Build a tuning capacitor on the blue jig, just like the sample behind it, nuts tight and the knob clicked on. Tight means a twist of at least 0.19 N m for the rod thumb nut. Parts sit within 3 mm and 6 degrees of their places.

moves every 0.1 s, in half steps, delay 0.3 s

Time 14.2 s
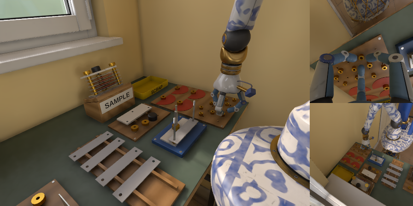C529 R558588385500600500401500514024t500480633i517510633m483510633e560452352

R500504500t500504500i495497500m504497500
Rt500504500i495497500m504497500
Rt500499500i499500500m502499500
R500498500t500502498i496498497m504498497
R499488498t500505496i492495494m508496494
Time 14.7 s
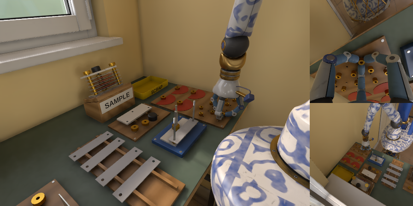C529 R558591384500600500401500514012t500486633i512507633m487507633e560453354

R499470498t500508494i489494491m511494491
R499442498t500507495i490494492
R498416497500498500500i491495493m509495493
R484402488
R467400475
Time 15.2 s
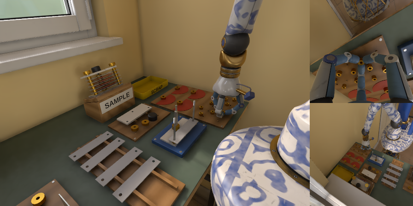C529 R558587384500600500401500514009t500487632i511506632m489506632e561449347

R446416457
R427440440
R412470430
R405490425
R401498423
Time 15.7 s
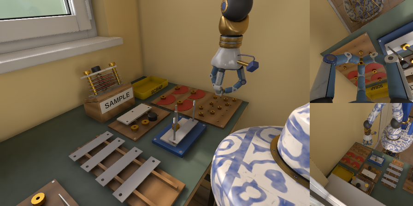C529 R546561375500600501401500513009t500487631i511506632m489506632e565439322

R404498424
R413498428
R424500435
R440512451
R458524466
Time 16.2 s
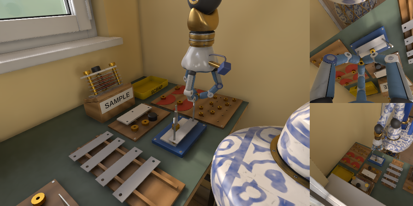C529 R523560358501600501401501513009t500487631i511506632m489506632e561439316

R476526482
R491520492
R498512497
hold
hold
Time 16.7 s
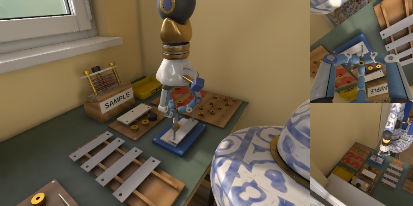C529 R511564348500600500401500513009t500487631i511506632m489506632e555440319

hold
R500504500
R498510501
R498514501
R498518501
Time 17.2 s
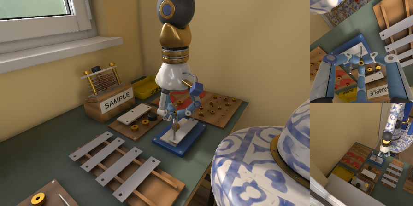C529 R511566348500600500401500513009t500487631i511506632m489506632e554440320

R500532500
R498550501
R498564501
R500570500
R500554500
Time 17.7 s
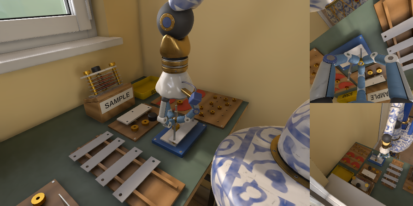C529 R511574348500600500401500513009t500486631i511505631m489506631e548443325

R502532499t500505498i493497496m507496496
R503514501t500502499i497499499m502498499
R501504502t500499500i501500500m499500500
Rt500499500i501500500
Rt500498499i502501499m499501499
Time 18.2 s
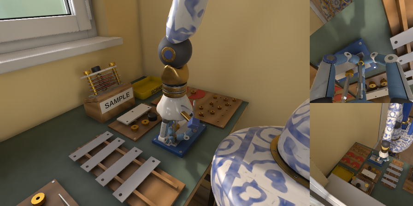C529 R511586348500600500401500513010t500486632i511505632m488506632e539449332

Rt500498499i502501499m498501499
Rt500496499i503502499m497502499
Rt500497500i504502500m497502500
Rt500498501i503502501m497502501
Ri502502501
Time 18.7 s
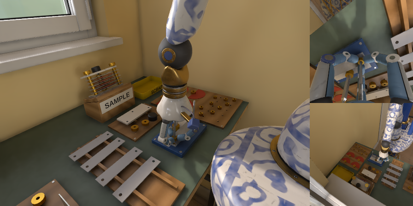C529 R511586348500600500401500513016t500482631i514507631m486508631e539448332

R500498500m499501501
R500484500
R500466500
R501438502
R500416504
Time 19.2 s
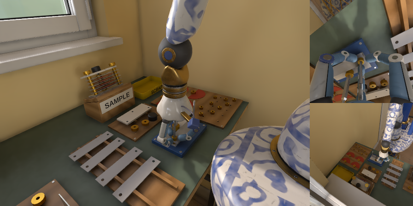C529 R511585348500600500401500513022t500480632i517509632m483510632e540448331

R505410509
R512422516499502498500
R527446540499506498500
R544470565499510498500
R557486585500512500500
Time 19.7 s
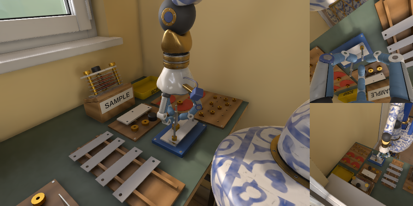C529 R513563351500600500401500514023t500480632i517509632m483510632e556440320

R566496596500512500500
R569516601502514499500
R568536599502514499500
R556562578502510499500
R542582554502508499500
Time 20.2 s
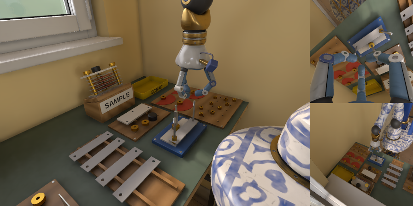C529 R528561372499600500403499525023t500480632i517509632m483510632e559440325

R525586532
R512576516
R504554507
R501532502502500499500
hold
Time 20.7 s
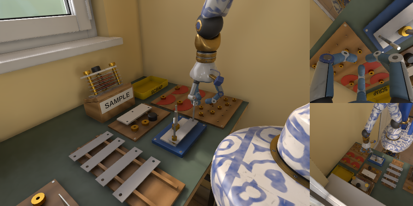C529 R538581386500600499405500530023t500480632i517509632m483510632e554449345

R500502500
hold
hold
R500512500
R501524502
R501526502
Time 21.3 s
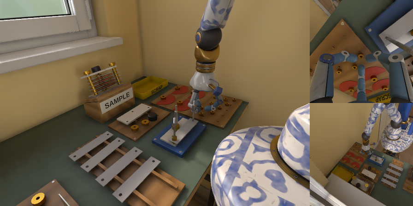C529 R538585386500600500405500530023t500480632i517509632m483510632e552451348

R500522500t500503500i498499500m502499500
R500516500t500505500i496498500m504498500
R501508502
Rt500499500i496498500m504498500
Ri496498500m504497500
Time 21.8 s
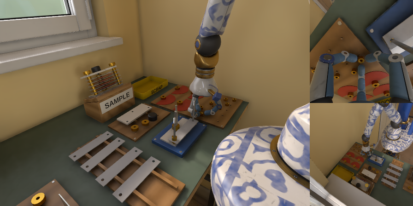C529 R538591386500600500405500530020t500482632i516509632m484509632e550455353

Ri496498500m504497500
R500498500i496498500m504497500
R500488500t500502499i498499498m502499498
R500472500t500505497i495497495m506497495
R503446501t500508495i491495492m509495492
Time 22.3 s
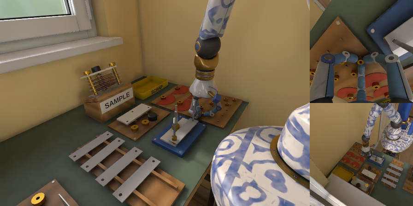C529 R538591386500600500405500530013t500482632i511506633m489506633e550455353

R503422501t500507497i493496495m507496495
R502406499t500505498i494497496
R495402496t500505498i493496495m507496495
R486418483500494500500t500506497i492495494m508495493
R479442468499490498500m509494493
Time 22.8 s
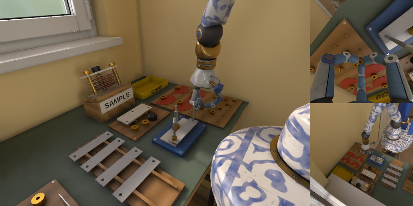C529 R539578386500600500405500530010t500484631i510506631m490506632e556446341

R469466449497484499500i491495494
R462486437498480501500
R465504446500484500500
R474518462499488498500
R485522478t500505497i493496495m508496494
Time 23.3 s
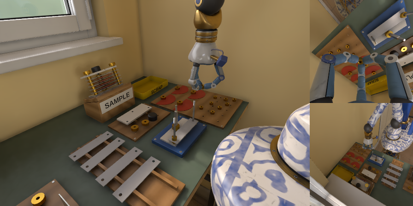C529 R533561378500600500402500521009t500484631i510506631m490506632e560440325

R495518491498498501500t500504498i495497496m506497496
R499510498
hold
hold
hold
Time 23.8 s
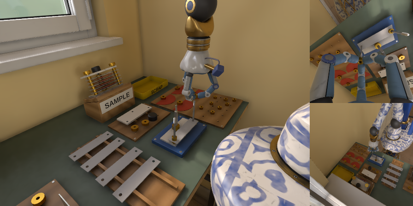C529 R528565370500600500401500514010t500484631i510506632m490506632e558441326

R498502501
R498506501
R498512501
R500518500
R500534500
R501550502
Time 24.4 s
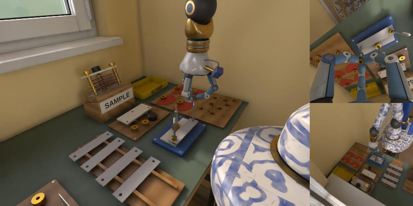C529 R528566371500600500401500514010t500484631i510506631m490506632e557441328

R501564502i494497496m506496495
R502570499t500505497i493496495m507495495
R502554499t500506496i491495494m508494494
R500534500t500505497i493496495m506496495
R500514500t500501500i498499499m502499499
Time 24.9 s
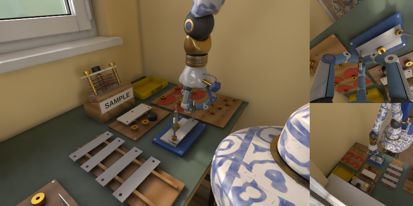C529 R528579371500600500401500514010t500484631i510506632m490506632e550447339

R500504500t500499500i501500500m500501500
Rt500498500i501501500m499501500
Rt500498500i502501500m498501500
Rt500498500i502501500m498501500
Rt500497500i503502500m497501500
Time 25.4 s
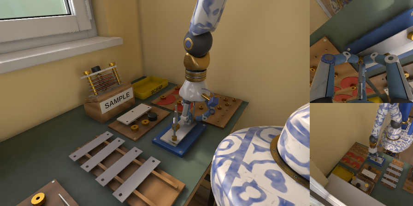C529 R528586371500600500401500514012t500483632i511507632m490507632e548449342

Rt500498500i504502500m495502500
Ri504502500
Rt500500501
R500496500i502501501
R500486500
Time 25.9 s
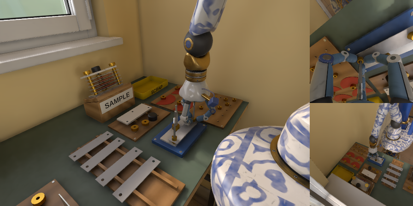C529 R528586371500600500401500514020t500480632i515509632m485509632e548449342

R497470499m499500500
R497442499
R497418499
R499412505
R497416515t500497500i503501500m497502500
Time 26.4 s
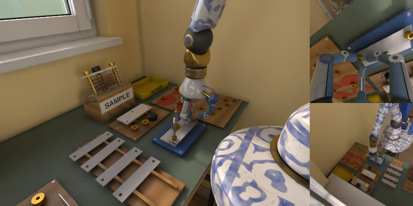C529 R527581371500600500401500514023t500480633i517510633m483510632e551446336

R495440540t500495500i505502500m495503500
R491466565i504502500
R483486592
R481500608
R481522608
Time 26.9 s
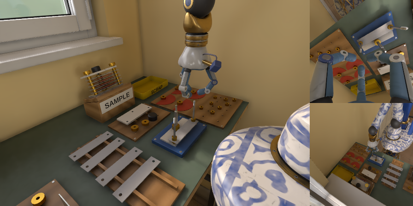C529 R526560379500600500401500514032t500476633i521512633m479512632e558442329

R483542595
R487566570
R492582546
R495580524
R498568508
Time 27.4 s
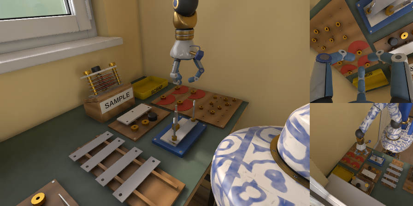C529 R522566403500600499401501514034t500475633i522512633m478513632e549453349

R501548502
R502528499
R502512499
R500504500
hold
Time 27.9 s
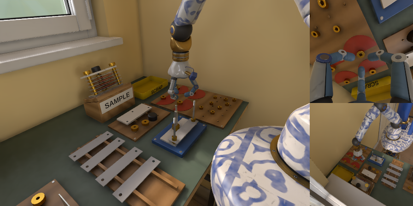C529 R521584408500600500401500514034t500475633i522512633m478513632e545461358

hold
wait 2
R500512500
R501524502
R501526502
R501520502t500504500i497498500m502499500
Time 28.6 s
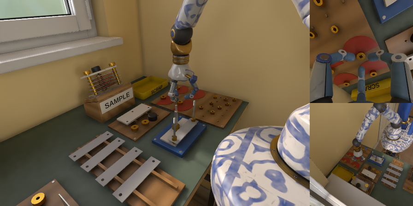C529 R521585408500600500401500514034t500475633i522512633m478513632e545462359

R500514500t500506500i495497500m504498500
R500508500m504498500
Rt500504500i495497500m504498500
Rt500503500i495497500m504498500
Rt500503500i495497500m504498500
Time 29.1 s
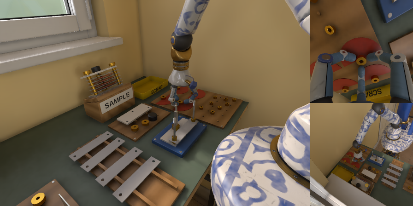C529 R522590408500600500401500514027t500479633i518511633m480512632e544465362

Rt500499500i499499499m500499500
Rt500502498i495497496m504498497
Rt500505496i491495493m508495494
Rt500508495i489494492m511494493
R500498500t500505497i493496495m507497496
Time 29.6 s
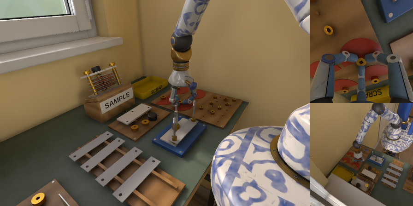C529 R522591408500600500401500514021t500481633i515508633m483509633e544465362

R501488502i493496496m506497497
R501470502e502484483
R499442498
R498416492
R499400478i492496495m507497496
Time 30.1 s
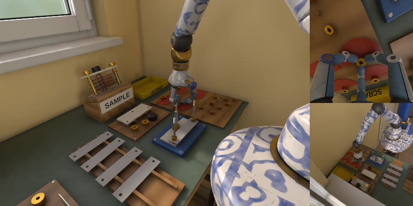C529 R522589408500600500401500514019t500482632i514508632m484509632e544463360

R496398461t500505497i491495494m508496495
R489416433t500506496i490494493m509495494
R483442409t500507496
R481464394
R481484386
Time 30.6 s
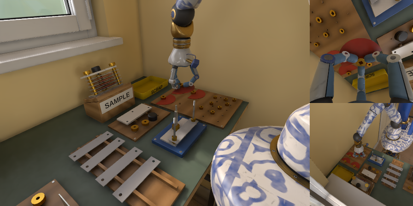C529 R520563399500600501401500514018t500482632i514508632m484509632e550449343

R482496391
R484502403
R488514426
R492522449
R496524472
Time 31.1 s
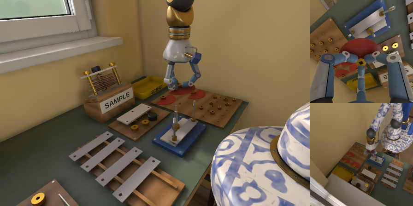C529 R515559374500600501401500514018t500482632i514508632m484509631e555441325

R499520489
R499512498t500504498i493496496m507497497
hold
hold
Rm507497496
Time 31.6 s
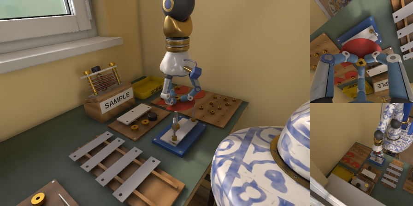C529 R514564364500600500401500514018t500482632i514508632m484509632e553442325

R500500500500498500500
R499504498500496500500
R500508496500496500500
R500512496500496500500
R499518498
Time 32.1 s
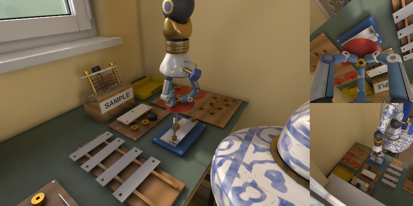C529 R514564364500600500401500513019t500482632i514508632m484509632e553442326

R500532500
R499548503
R499562503
R501568502t500505497i491495495m508496495
R501552502t500506496i490495494m509495494
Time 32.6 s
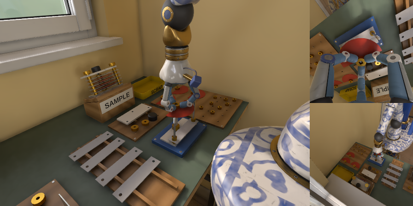C529 R513572364500600500401500511019t500482632i514508632m484509632e548444330

R501532502t500505497i492496495m507496495
R501514502t500502500i497498499m502499499
Rt500499500i501500500m499500500
Rt500498500i501501500m499501500
Rt500498500i501501500m498501500
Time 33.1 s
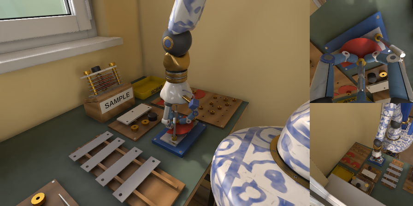C529 R513584364500600500401500511018t500482632i515508632m484509631e541450338

Rt500497500i502501500m498501500
Rt500496500i505503499m496502500
Ri505504499
Rt500498500
Rt500499500i501501500
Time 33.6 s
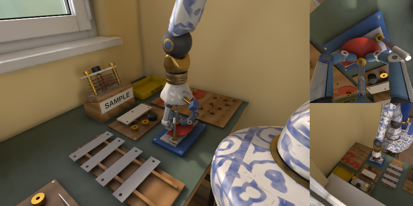C529 R513584364500600500401500511026t500478632i518510633m481510632e541450338

R499498498
R499484498
R499466498m500501500
R500438500
R497414499500502500500t500497500i502502500m497502500
